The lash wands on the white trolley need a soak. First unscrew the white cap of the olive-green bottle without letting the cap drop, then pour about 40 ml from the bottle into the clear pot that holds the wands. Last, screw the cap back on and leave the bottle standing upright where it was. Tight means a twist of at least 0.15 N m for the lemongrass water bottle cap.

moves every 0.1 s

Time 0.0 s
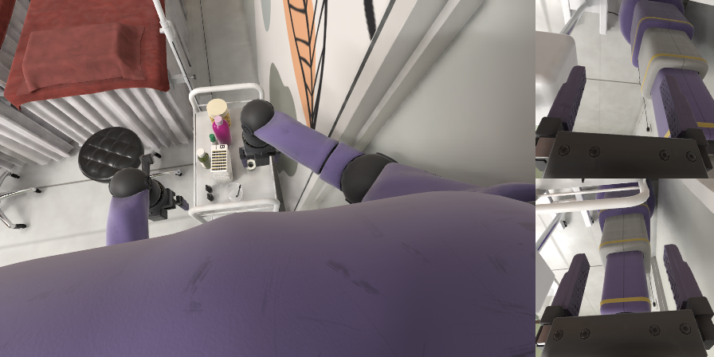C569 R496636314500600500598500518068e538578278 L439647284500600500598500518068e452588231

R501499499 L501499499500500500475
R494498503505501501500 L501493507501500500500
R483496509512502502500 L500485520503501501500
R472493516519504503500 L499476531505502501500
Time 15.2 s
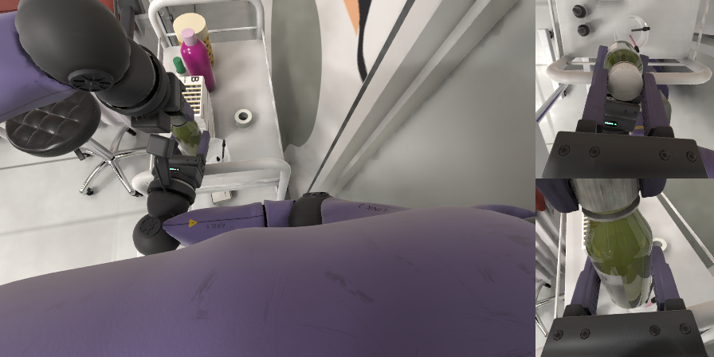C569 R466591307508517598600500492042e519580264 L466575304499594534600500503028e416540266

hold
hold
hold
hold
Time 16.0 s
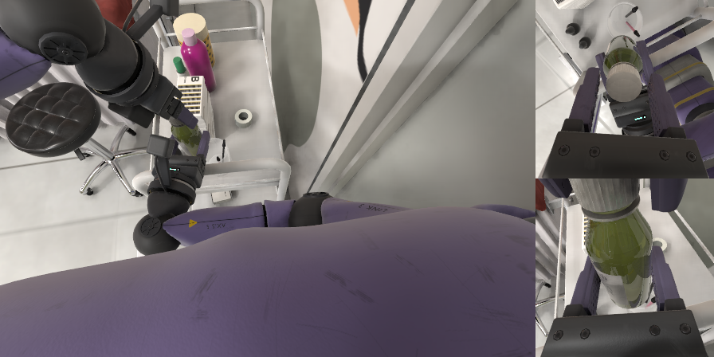C569 R466592307508517598600500492042e519580264 L466575304514597521583501444043e414538264

R502499500 L503499498494551506500
L502500498495551507500
L501499498497550508500
L501498498498550508500e510494512
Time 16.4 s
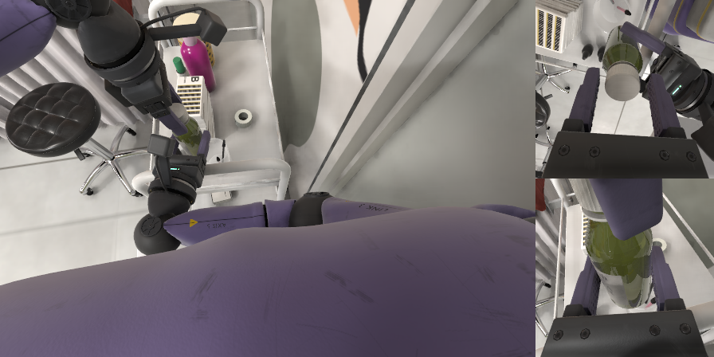C569 R466592307508517598600500492042e519580264 L467575304512599503519500402043e417537268

L501499498500551508500
L501499499502551508500
L500499499503550507500
L500500499502550505500
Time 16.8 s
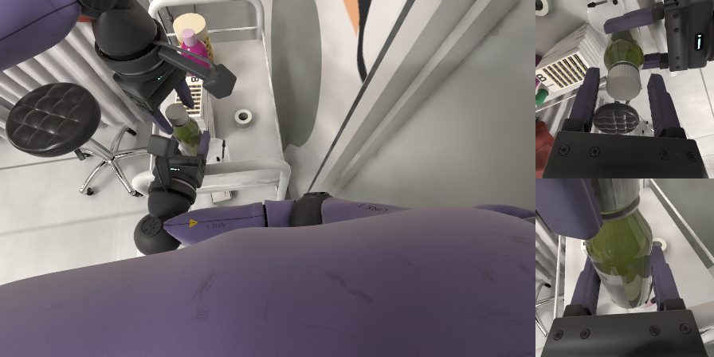C569 R466592307508517598600500492042e519580263 L466575304502600500453501412043e421535272

L501500498502551503500
L502499498501550501500e500496501
L502499499500550500500
L502500499500550500500
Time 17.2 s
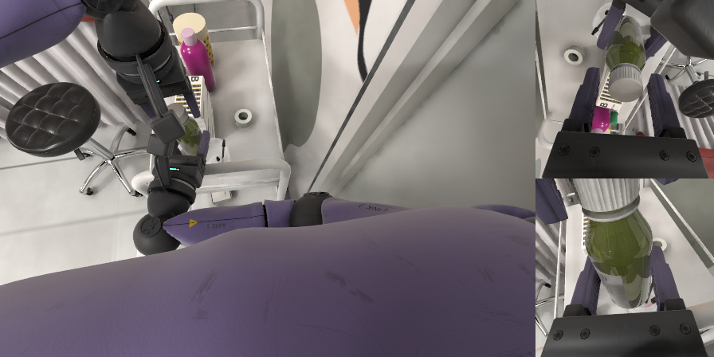C569 R466591307508517598600500492042e519580264 L467575303500600500404500471043e421534272

L502500499500551500500
L501500499500547500500
L501499499500529500500
L501499499
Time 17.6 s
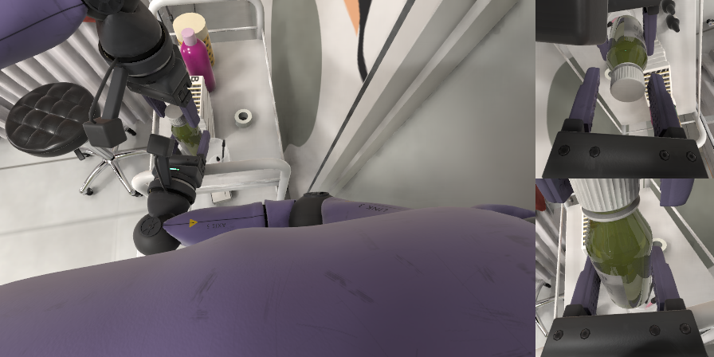C569 R466591307508517598600500492042e519580264 L467575303500600500406500535043e421534272

hold
hold
L500500500501500500460
L500500501501500500460
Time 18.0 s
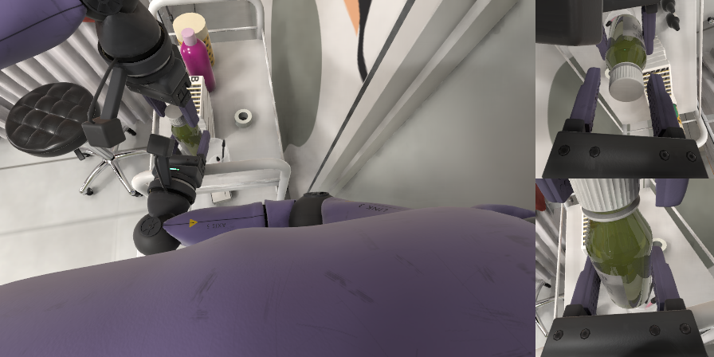C569 R466591307508517598600500492042e519580264 L466575304500600500406500535042e421534272

L500499501500500500460
L501499500500500500471
hold
hold
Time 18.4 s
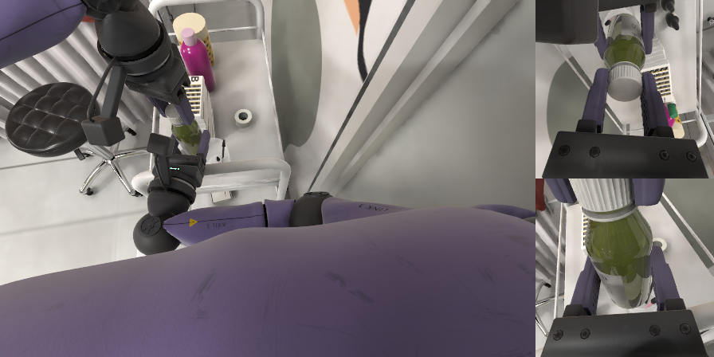C569 R466591307508518598600500492042e519580264 L466575304500600500406500535028e421534272

hold
hold
L501499499500490500500
L501498499500478500500
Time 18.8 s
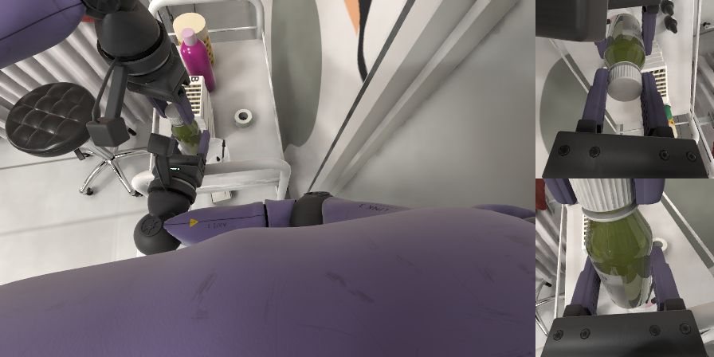C569 R466591307507518598600500493042e519580264 L466575304500600500403500525028e421534272

L501498499500462500500
L501499499500448500500e500498500
R501500498 L501499498500443500500
L501498498500443500500
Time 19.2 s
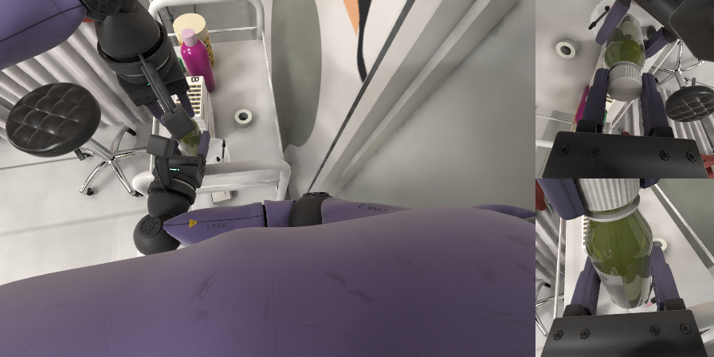C569 R466592307508517598600499492042e519580263 L466576304500600500413500450028e421534272

L501498499500443500500
L501499500500442500500
R502500500 L502499499501442500500
L502499499501443500500
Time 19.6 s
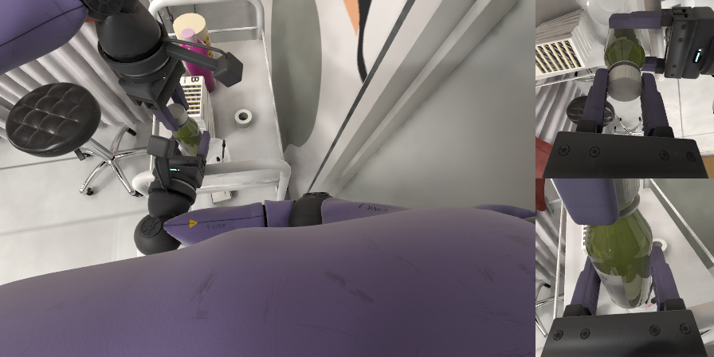C569 R466592307508517598600499492042e519580263 L466576304499600500484500401028e421535272

L502499499500442499500e501499501
L501498499500442499500
R501499500 L501498499501443500500
L501499499501443500500
